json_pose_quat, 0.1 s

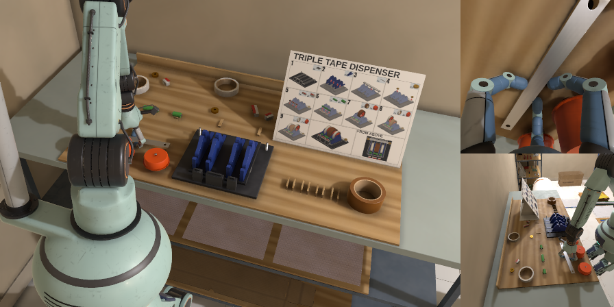R 349 161 9, 0 0 -100, -99 -12 0, 35, tips 0 -26 133, 22 13 133, -21 13 133. Base. Camera -612 -478 1035, 69 21 -69, 32 -95 3
{"arm": {"position": [0.349, 0.161, 0.009], "rotation": [0.001, 0.748, -0.663, 0.001], "gripper": 0.035, "thumb": [0.000, -0.026, 0.133], "index": [0.022, 0.013, 0.133], "middle": [-0.021, 0.013, 0.133]}, "base": [0.000, 0.000, 0.000]}

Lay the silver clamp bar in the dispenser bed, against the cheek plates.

{"arm": {"position": [0.349, 0.161, 0.007], "rotation": [0.000, 0.749, -0.663, 0.001], "gripper": 0.031, "thumb": [0.000, -0.028, 0.133], "index": [0.018, 0.010, 0.133], "middle": [-0.017, 0.010, 0.133]}}
